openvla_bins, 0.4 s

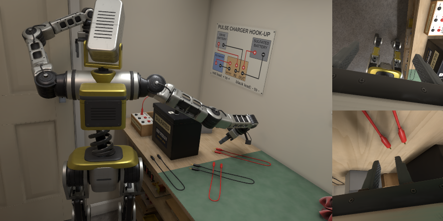R 322 173 1555, -58 55 60, -57 25 -78, 30. L -405 -293 1450, -7 93 35, 98 -1 22, 110. Base. Camera 754, 7 -93 -35

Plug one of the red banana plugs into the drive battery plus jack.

120 153 143 128 129 129 71 128 128 128 128 128 128 255 128 128 128
